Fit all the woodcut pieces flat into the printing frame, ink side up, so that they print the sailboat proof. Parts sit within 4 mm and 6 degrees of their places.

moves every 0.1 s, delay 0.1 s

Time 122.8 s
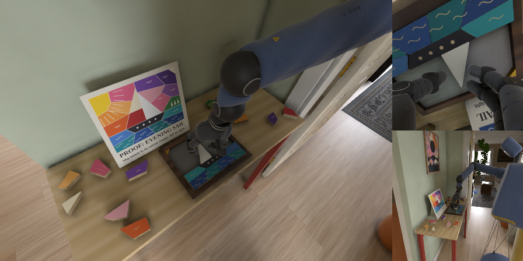C553 R518645342486597517403489480034t500470677i515527678m485526678e623521361

R503481519499487498500m500501500
R504488525498484498500
R504494526498483498500m500501500
R504497526498483498500e512498499
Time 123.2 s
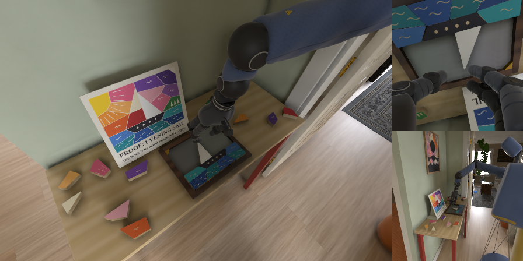C553 R520638351485598512409491460034t500471677i515527678m485527678e631516360

R503498526499483498500
R502497527499482498500
R502497526499483497500
R502498526500483497500
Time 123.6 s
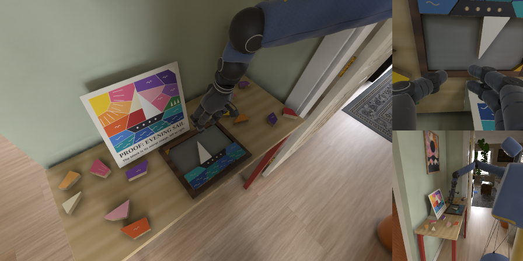C553 R521638364486599505422492438035t500471677i515527678m485528678e634515360

R502499526500483497500
R503499527500484498500e494495499
R504498527500483498500
R504498526500483497500
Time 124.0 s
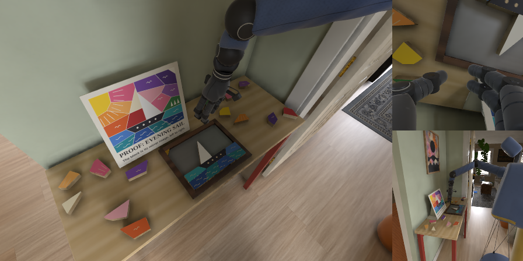C553 R523638376489599501441494420035t500471677i515527678m485528678e632513359

R503499526501483497500
R503499526501483497500
R503498525501483497500
R503498526501483497500
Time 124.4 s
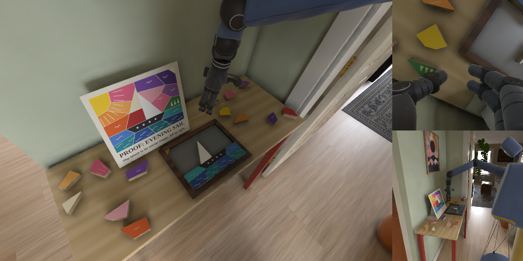C553 R524638388494600498464496407035t500471677i515527678m485528678e627510359

R503499525501484497500e481494498
R504500524502484497500
R504502522502484497500
R503506520502485498500
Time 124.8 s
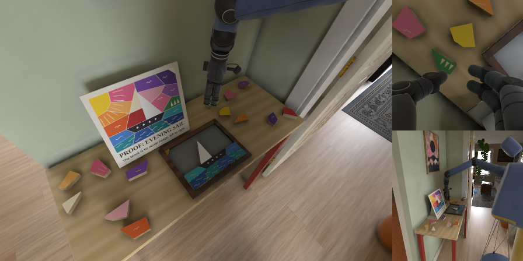C553 R526638399498600499489498401035t500471677i515527678m485528678e620507358

R501510513502490499500
R500513507501495499500
R499508502
hold
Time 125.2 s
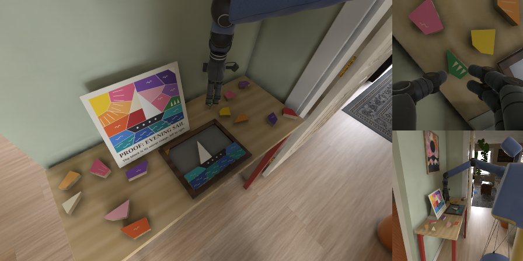C553 R527643405500600499502499400035t500471677i515527678m485528678e615509358

R500499498501500500500
hold
Rt500496500i500504500m500504500
R499502499t500493500i500508500m500507500
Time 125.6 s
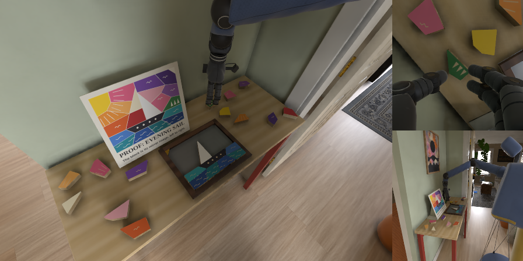C553 R527643405500600500502500400035t500470677i515528678m485528678e615510358

R499505499
R499507499501500500500
R499509500
R499510499
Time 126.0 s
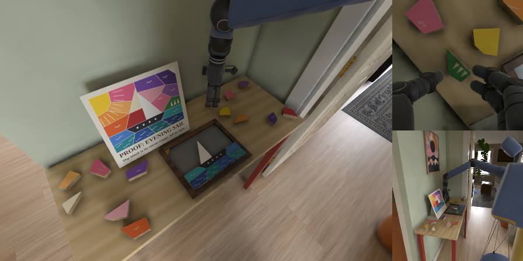C553 R527646405500600500502500400048t500464677i515535678m485535678e615511358

R499510498
R499508499
R499506499
R499502499
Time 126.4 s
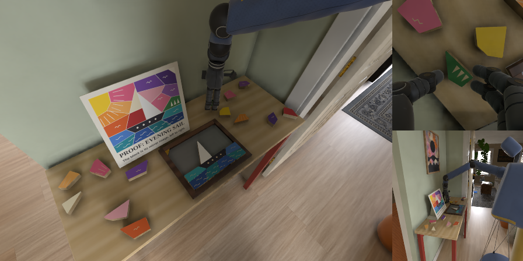C553 R526651405500600501502501400049t500464677i515535678m485535678e614514359

hold
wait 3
Rt500505500i500494500m500495500
hold
Rt500505500i500494500m500495500
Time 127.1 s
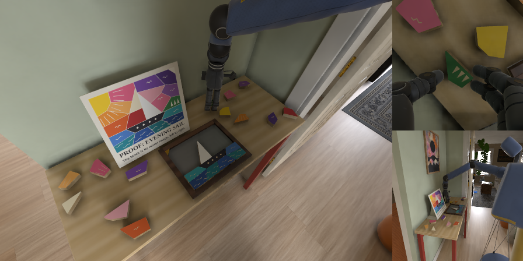C553 R526652405500600501502501400047t500465677i515534678m485534678e614515359

Rt500505500i500494500m500495500
Rt500505500i500494500m500495500
Rt500505500i500494500m500495500
Rt500501500i500499500m500499500
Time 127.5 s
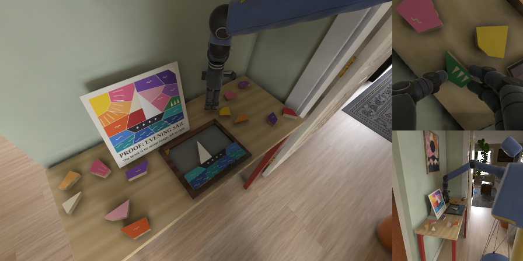C553 R526652405500600501502501400033t500471677i515527678m485528678e614515359

Rt500504498i500497498m500498499
Rt500507498i500495498m500496499
Rt500509497i500494498m500494498
Rt500508498
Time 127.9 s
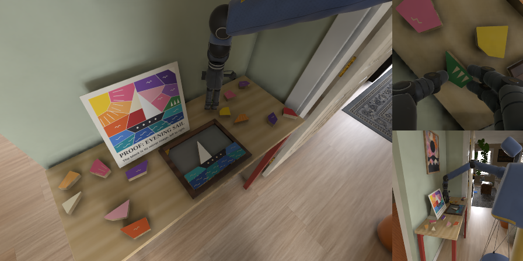C553 R526652406500600501502501400031t500473676i515525678m485527678e614515359

Ri500493499
hold
hold
R499489499
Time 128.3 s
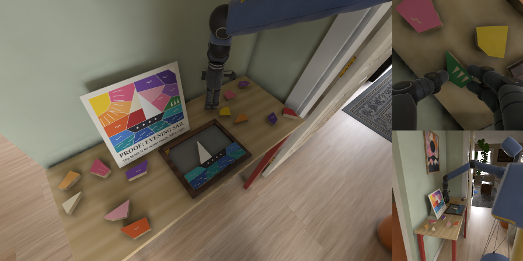C553 R526652405500600501502501400030t500473676i515525678m485527678e614515359

R500479497e499488497
R503474488
R507474476500501500500
R510480465500502500500
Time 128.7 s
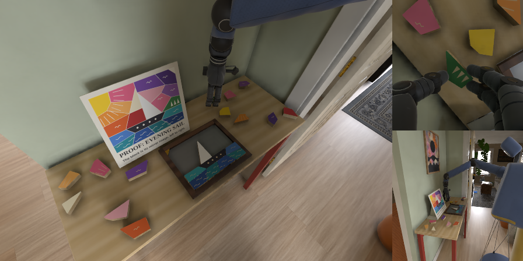C553 R527643402500600501502501400030t500473676i515525679m485527678e616509358

R510489457499502499500
R507496453499502499500e515495499
R504500449499502500500e512497499
R500500449499503500500e508499500
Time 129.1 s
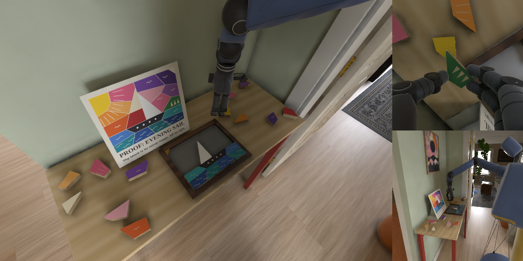C553 R532639383500600501499501400030t500473676i515525679m485527678e625504357

R497499449499503500500e503500500
R493498450499503499500
R488498451499503499500
R484498453499502500500
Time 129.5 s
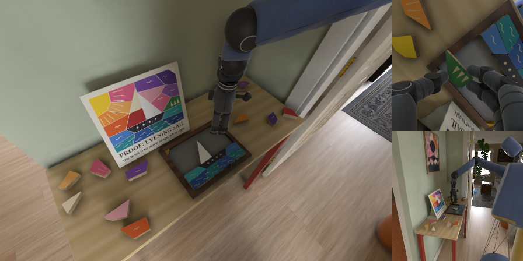C553 R530639361500600501494501400030t500473676i515525679m485527678e627502356

R481499454499502500500e481502500
R477500457499503500500e474502500
R472500459499503500500e469505500
R470499462499503500500e467505498
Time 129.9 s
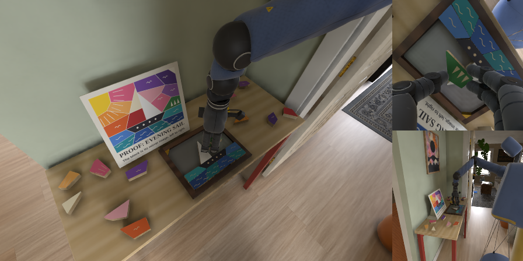C553 R522639342500600501490501400030t500473676i515525679m485527678e618502356

R468499466500502500500
R468501470500502500500
R469505474499502500500
R477509482
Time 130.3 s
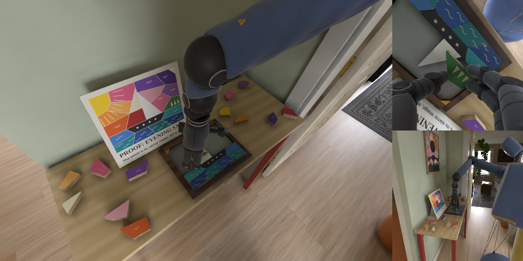C553 R508640327500600501487501401030t500473676i515525679m485527678e602504354

R486511489500501500500
R495507495
R499501498
R500498499
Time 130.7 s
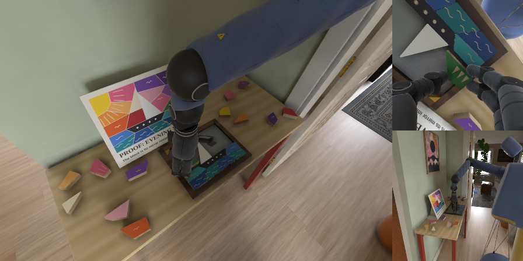C553 R503644324501600500485500401030t500473676i515525679m485527678e594508354

hold
Rt500507498i500495498m500495499
R499501499t500505498m500496499
R500502499500499501500t500504499i500496499m500497500
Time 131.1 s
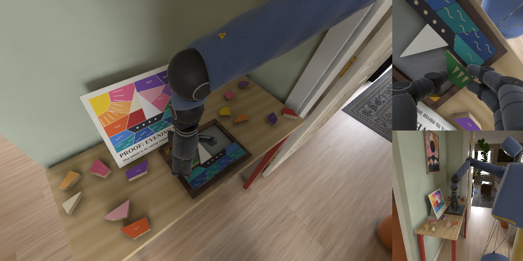C553 R503644324500600500485500401030t500473676i515525678m485527678e594508354

R500503499i500497499
R500503498t500504499m500498499
R499503497t500503499m500498499e496501499
R499502498i500498499
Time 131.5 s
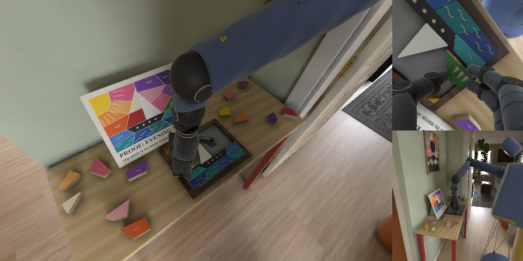C553 R503646324499600500486500401031t500472677i515525678m485527678e595510354

R500500498
R501499499
R501499499
R501499498
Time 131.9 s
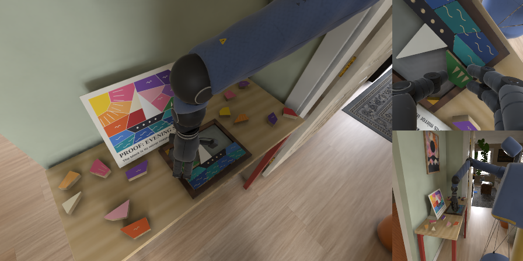C553 R503646323499600500486500401031t500472676i515525678m485527678e594509354

hold
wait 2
Rt500501500i500499500m500499500
Rt500499500i500499500m500499500
Rt500498500i500502500m500502500
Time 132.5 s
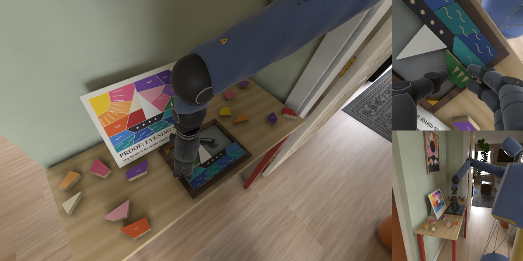C553 R504646323499600500486500401032t500472677i515525678m485527678e595509354

Rt500497500i500503500m500503500
Rt500497500i500505500m500505500
Rt500497500i500505500
Rm500502500
